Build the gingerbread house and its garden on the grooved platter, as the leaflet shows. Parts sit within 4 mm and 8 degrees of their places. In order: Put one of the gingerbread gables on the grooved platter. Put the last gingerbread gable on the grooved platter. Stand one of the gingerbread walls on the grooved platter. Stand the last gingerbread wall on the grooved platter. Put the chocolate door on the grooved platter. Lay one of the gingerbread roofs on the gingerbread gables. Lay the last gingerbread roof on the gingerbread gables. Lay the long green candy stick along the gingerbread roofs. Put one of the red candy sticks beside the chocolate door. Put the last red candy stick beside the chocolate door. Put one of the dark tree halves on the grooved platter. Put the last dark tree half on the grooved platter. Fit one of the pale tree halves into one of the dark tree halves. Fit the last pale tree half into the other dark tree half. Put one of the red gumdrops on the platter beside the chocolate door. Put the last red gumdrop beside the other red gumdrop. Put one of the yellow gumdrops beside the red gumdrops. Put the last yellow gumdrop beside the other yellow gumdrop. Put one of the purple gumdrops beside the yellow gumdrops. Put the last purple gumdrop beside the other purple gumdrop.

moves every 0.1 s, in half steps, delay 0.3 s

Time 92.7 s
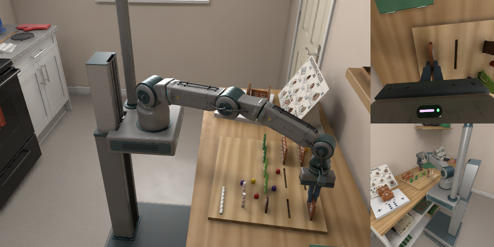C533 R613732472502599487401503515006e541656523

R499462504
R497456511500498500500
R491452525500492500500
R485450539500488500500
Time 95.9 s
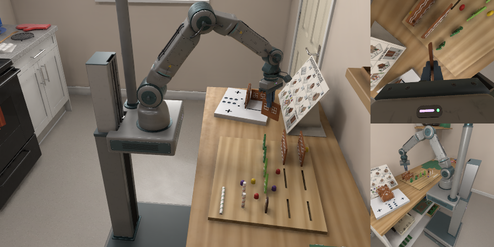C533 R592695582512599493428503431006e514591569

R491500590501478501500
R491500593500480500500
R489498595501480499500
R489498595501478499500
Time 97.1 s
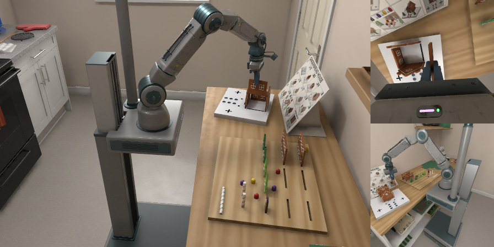C533 R587697640513599498463503407006e521598590

R504566513500498500500
R499564504
R497556497
R499546496
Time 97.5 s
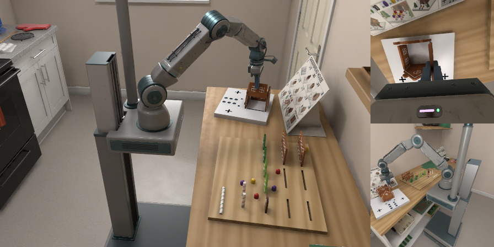C533 R591708650514599499468504405006e528607598

R501538499
R501530501
R501520501
R500512500
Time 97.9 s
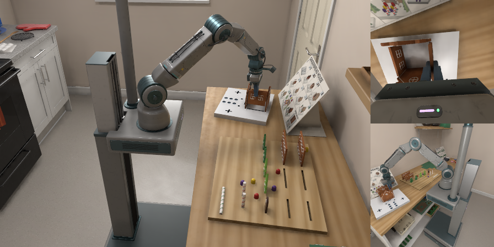C533 R591720650513599499468503405006e532612600

R500506500
hold
hold
hold
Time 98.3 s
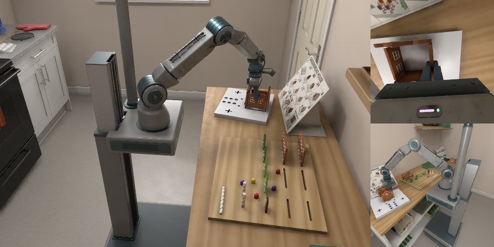C533 R591724650513599499468504405006e533614601

hold
R499502501
R499504501
R499506504
R500506503
hold
R500502500
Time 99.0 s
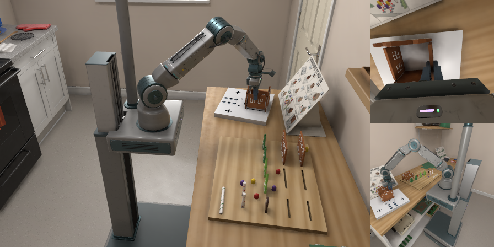C533 R591724650514599499468504405006e533614602

R499502501
R499504501
R500506500
R499506499
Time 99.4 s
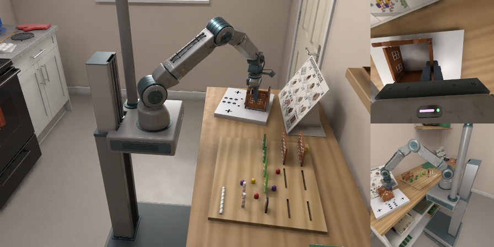C533 R591725651514599499468504405006e534615602

R499504499
R500504500
R500504500
R499504501
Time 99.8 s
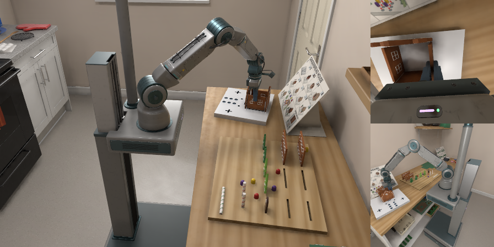C533 R590726651514599499468504405006e534615603

R497504500
R499504499
R499504499
R500506500
